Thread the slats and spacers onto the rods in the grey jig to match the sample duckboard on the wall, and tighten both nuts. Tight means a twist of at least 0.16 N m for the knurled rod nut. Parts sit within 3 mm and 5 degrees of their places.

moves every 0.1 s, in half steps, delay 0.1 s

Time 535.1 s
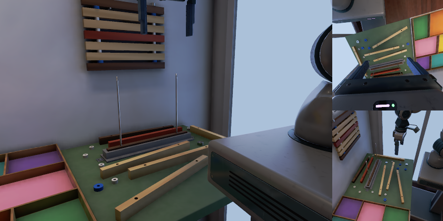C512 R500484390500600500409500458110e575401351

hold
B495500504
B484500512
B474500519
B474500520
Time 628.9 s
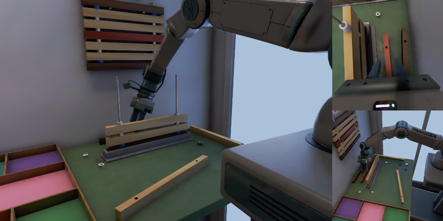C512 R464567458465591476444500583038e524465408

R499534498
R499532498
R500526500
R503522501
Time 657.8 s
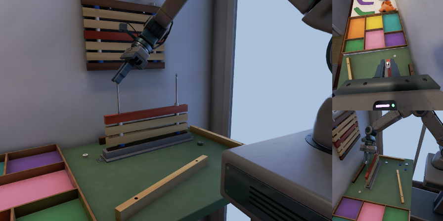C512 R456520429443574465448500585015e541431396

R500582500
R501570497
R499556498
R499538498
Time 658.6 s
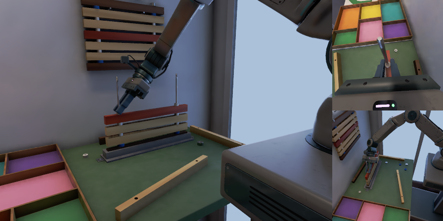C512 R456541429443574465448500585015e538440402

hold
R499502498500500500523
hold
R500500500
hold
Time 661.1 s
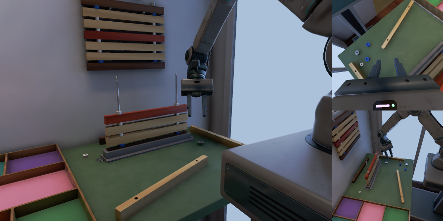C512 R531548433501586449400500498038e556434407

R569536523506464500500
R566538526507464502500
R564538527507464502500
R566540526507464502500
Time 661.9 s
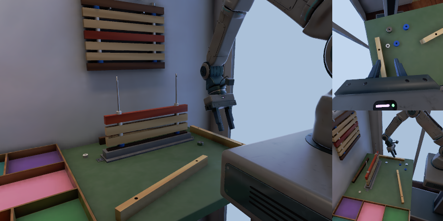C512 R556563443521590462412500452038e561441414

R516510507503492501500
R507504502
hold
R500500500
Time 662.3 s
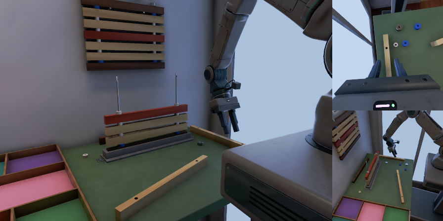C512 R559565445522591464415500447038e562441415

hold
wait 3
R500514500
R503528501
R501534502
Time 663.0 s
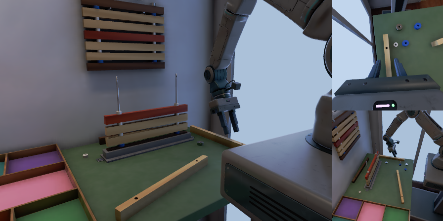C512 R560568445522591464415500447038e561443416

R500532500
R499528498
R500522500
R499518503
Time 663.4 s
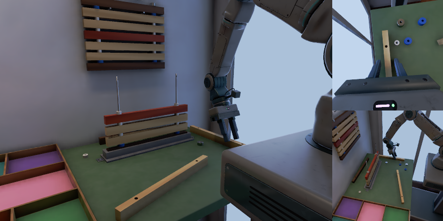C512 R560574445522591464415500447038e560447419

R498512501
R500508500
R501506497
hold
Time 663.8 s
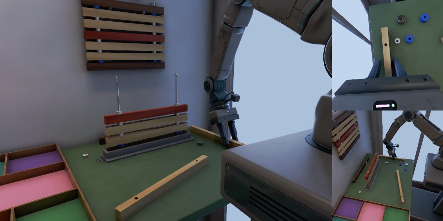C512 R559576445522591464415500447038e560449419

R500500500
hold
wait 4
R500500500500498500462
hold
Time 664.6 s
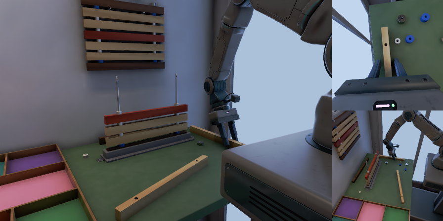C512 R559576445522591465415500447038e560449419

hold
hold
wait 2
R500488500
R500468500
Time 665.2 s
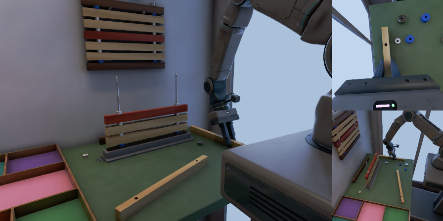C512 R559576445523591464416500446017e560448419

R490444497500506500500
R474420493500514500500
R455414489500522500500
R441424486500530500500
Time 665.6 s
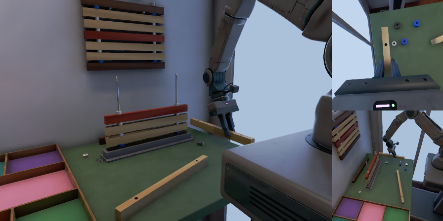C512 R556563444520591463412500453017e560439412

R432434485500534500500
R432434485500536500500
R432432485500536500500
R433434487498536501500
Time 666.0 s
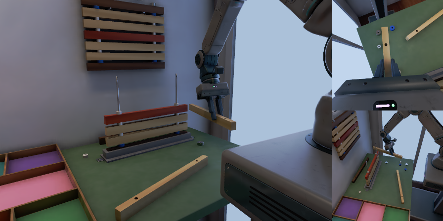C512 R539546440509591459402501480017e558431405

R431436488499536503500
R429434489501536502500
R428434487500536500500
R430436486500536500500
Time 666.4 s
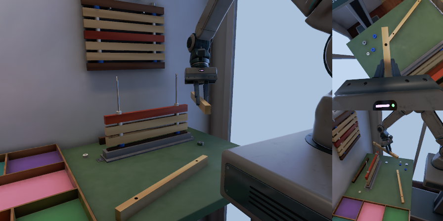C512 R526533438498591458400500504017e556426398

R431436488500536500500
R431432488501536502500
R431434488501536502500
R432434490500536500500
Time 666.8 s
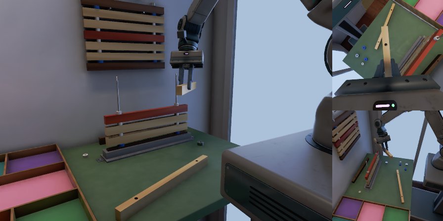C512 R510519435487591460405500531017e555421391

R431438492500536500500
R429444493500536500500
R425448495501536502500
R421454496501536502500
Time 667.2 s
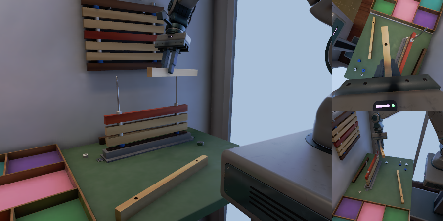C512 R495506434477591465417500556017e552418385

R417466502500536500500
R414480510500536500500
R420498514500532500500
R433514515501526502500
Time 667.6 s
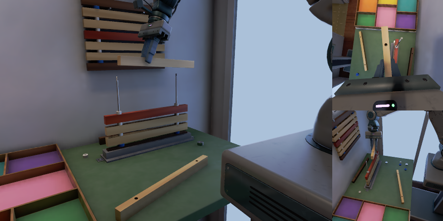C512 R476500435468591472435501576017e546421385

R455524511501518502500
R479528506
R494522502502502499500
hold
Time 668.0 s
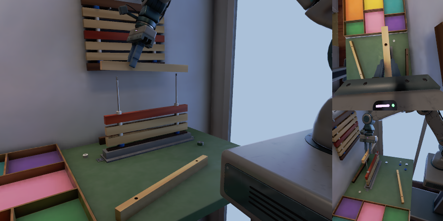C512 R468505437465590476444500583017e542424386

R502502499
hold
hold
R500504500
R501510502
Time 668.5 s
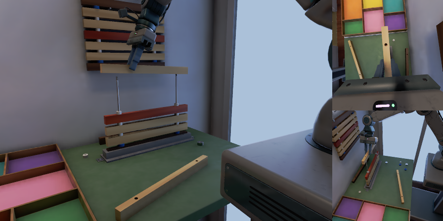C512 R468506437465591477444500583017e542424386

R502510499500502500500
R502508499
R499508498
R500510500
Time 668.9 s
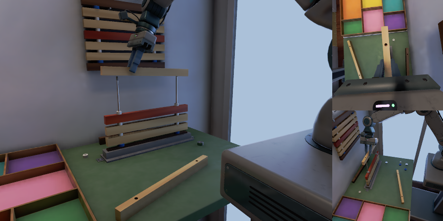C512 R468508437465591477445500583017e542424387

R500508500
hold
hold
hold
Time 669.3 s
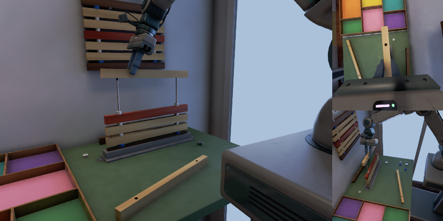C512 R468509437465591477445500583017e541424387

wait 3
R501516502
R501534502
R501552502
R501562502
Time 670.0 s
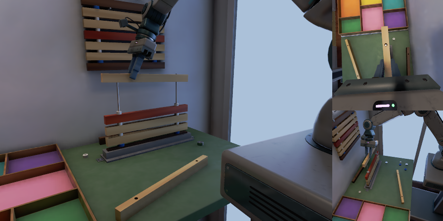C512 R468518437465591477445500583017e540426389

R502570499
R502570499
R502562499
R502552499
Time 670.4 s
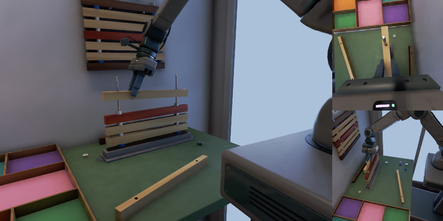C512 R468531437465591477445500583017e537431393

R500538500
R500524500
hold
R502502499
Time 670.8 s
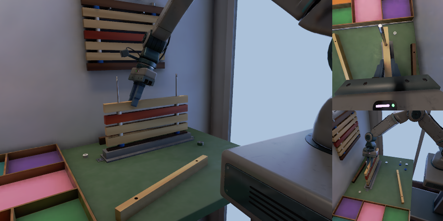C512 R468537437466591477445500583017e536434394

hold
hold
hold
R500502500499500503521
hold
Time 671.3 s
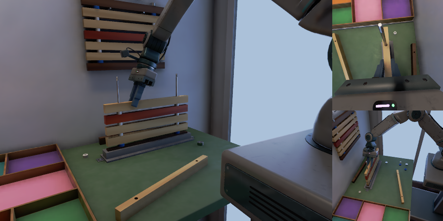C512 R468537437465591477445500583019e536434395

hold
hold
R500490500
R502472499
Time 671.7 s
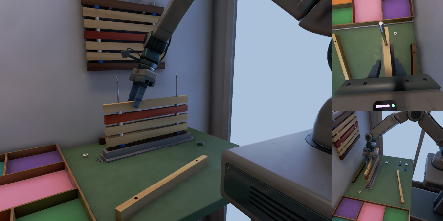C512 R468537437465591477445500583038e536434395

R514458497498498501500
R540458493497496503500
R568466493497494503500
R591476493496492506500
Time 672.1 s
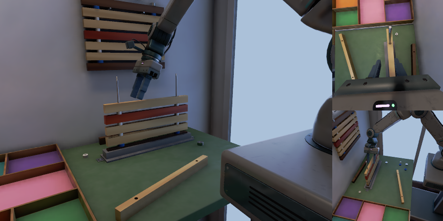C512 R479528436463589474442500581038e543427392

R605488489494490507500
R611494487494488507500
R610502485494488507500
R606516487494488507500
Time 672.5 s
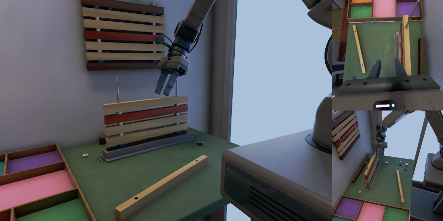C512 R503527433461586468436499576038e557421392

R605530487494488507500
R603540488491488505500
R599548490491490505500
R593558490493490505500
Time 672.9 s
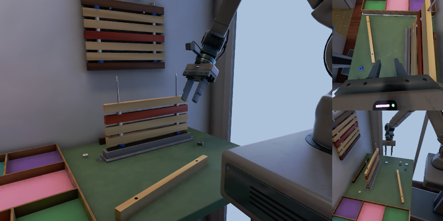C512 R524536430459582460430500571038e566422397

R589564491493488505500
R585568493493488505500
R583572492493490505500
R582576490493490505500
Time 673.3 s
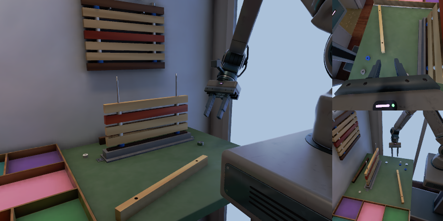C512 R541550429460579454425500566038e573430407

R578572491493490505500
R568566493495490504500
R555554494497492503500
R539536496496496501500
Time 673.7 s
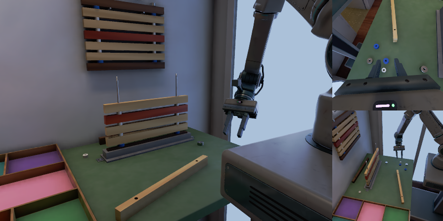C512 R556564427460575448420500560038e580441417

R525520497498498501500
hold
R502502499
hold
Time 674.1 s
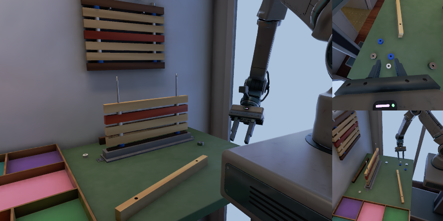C512 R559567426460575447420500559038e582443419

hold
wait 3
R497510499
R497524497
R497532499
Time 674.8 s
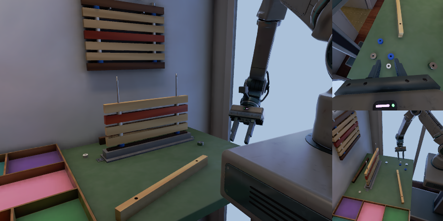C512 R558569426460575446420500559038e582445420

R500532500
R500528500
R500524500
R500518500
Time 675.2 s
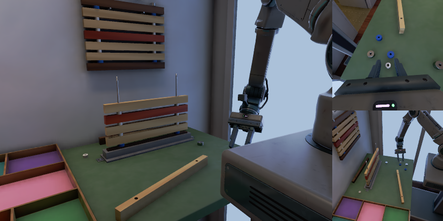C512 R558575426460574446420500559038e582450423

R502512499
R500508500
R500506500
hold
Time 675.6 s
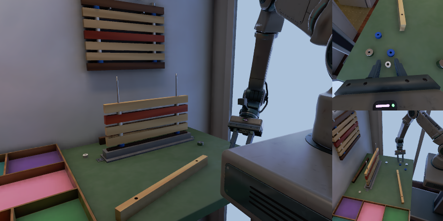C512 R558577426460575447420500559038e582452424

hold
hold
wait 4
R499500498500500500473
hold
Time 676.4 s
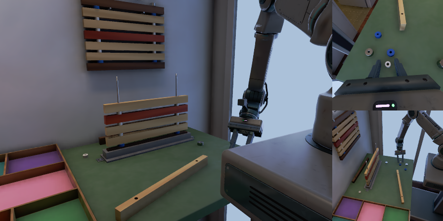C512 R558578426460575447420500559027e582452424

R500500500
hold
R501488502
R499468503
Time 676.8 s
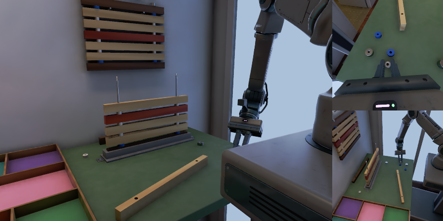C512 R558577426460575447420500559016e582451424

R488442509500502500500
R471420520500508500500
R454410531498516501500
R442412539498520501500
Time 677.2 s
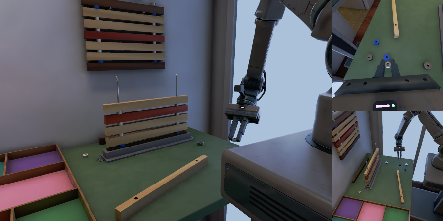C512 R553561430457575449423500564016e580440417

R438416545500522500500
R436418546500522500500
R434418547501522502500
R434418547499522503500
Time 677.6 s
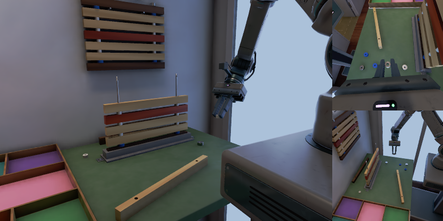C512 R537540442449575458437500577016e576431409

R434418547498522501500
R434420545500522500500
R431420544501522502500
R431420544501522502500
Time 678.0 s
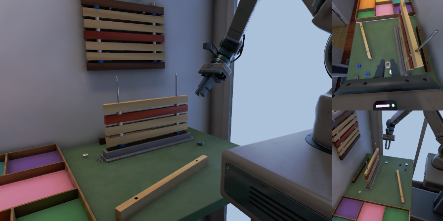C512 R522523451442574467450500587016e572426403

R434422545500522500500
R438424545500522500500
R445434541501520502500
R455450534501516502500
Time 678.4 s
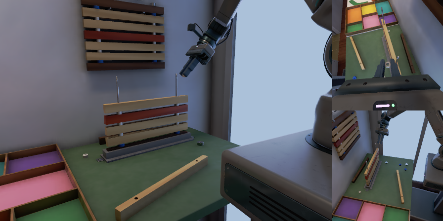C512 R511509460438575475463500593016e567423399

R469476525501512502500
R484504513
R493516505500502500500
hold
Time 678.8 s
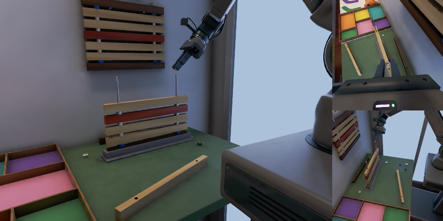C512 R506508464437574478468500595016e566424400

hold
R502500499
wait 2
R500502500
R499506498
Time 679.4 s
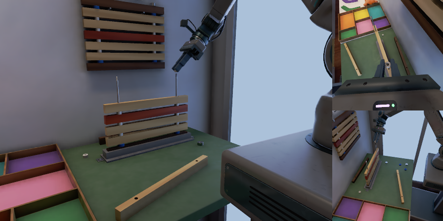C512 R506508463437574478468500595016e566425400

R499508498
R500508500
R500508500
R500508500
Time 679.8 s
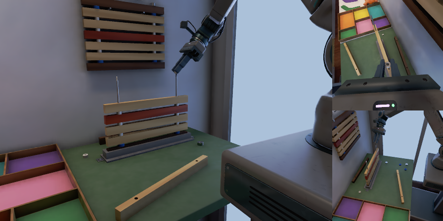C512 R506509463437574478468500595016e566425401

hold
hold
hold
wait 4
R501518502
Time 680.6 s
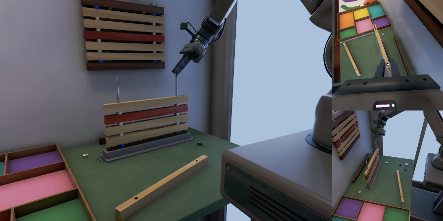C512 R506511463437574478468500595016e566425401

R501538502
R499558503
R499570503
R501568502
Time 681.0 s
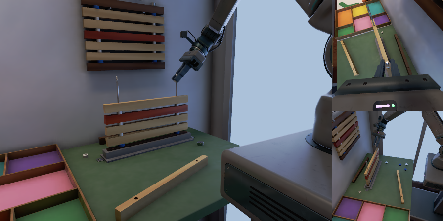C512 R506522464437574478468500595016e565430406

R500556500
R502538499
R502524499
hold
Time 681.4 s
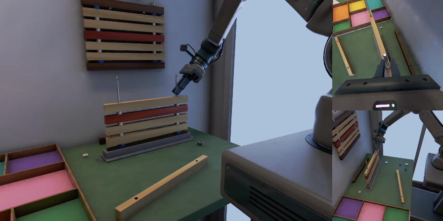C512 R506531464437574478468500595016e564434409

R500502500
R500502500
hold
R500502500500500500522
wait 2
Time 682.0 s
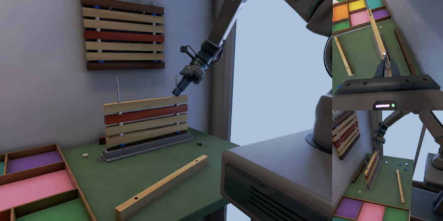C512 R506531464437574478468500595038e564434409

hold
R502496499
R517488504
R534478506500498500500
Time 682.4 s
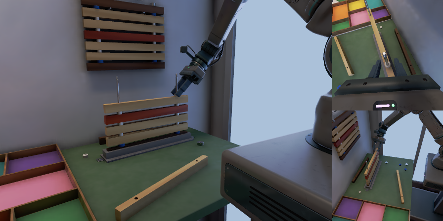C512 R507530464437574478468500595038e565433409

R548470496500490500500
R557472480500478500500
R560484449500456500500
R562496422500438500500
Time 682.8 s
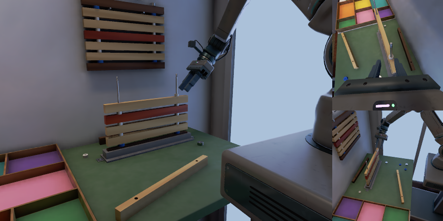C512 R517525461440574471456500590038e570430408

R562502410500430500500
R561500408499430498500
R555500410499428498500
R543502417500428500500
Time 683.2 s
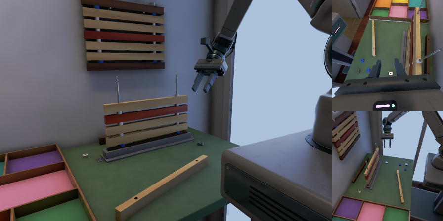C512 R531525442462575446418500558038e570428405

R525506426497428499500
R509510434497428499500
R488514442499428498500
R469516448500428500500
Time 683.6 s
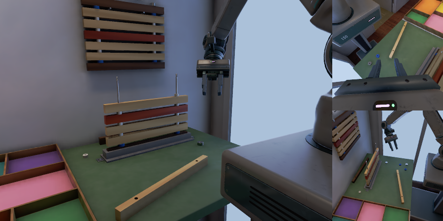C512 R536527426494574433400500508038e564427403

R447518458500428500500
R430520469499428498500
R421520473499430498500
R416520472500430500500
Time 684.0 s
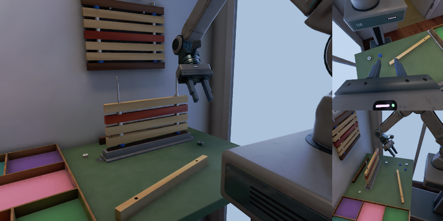C512 R523531418530574440411500455038e548432401

R417518474500430500500
R414518477500430500500
R412520476501430502500
R412520476501430502500
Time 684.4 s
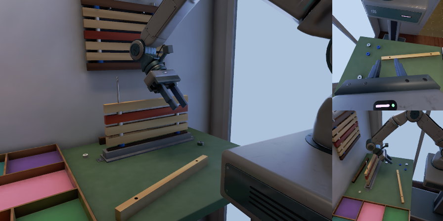C512 R503536412559574467452500412038e531440397

R412522478500430500500
R414522482500430500500
R412520483500430500500
R409518481503430501500
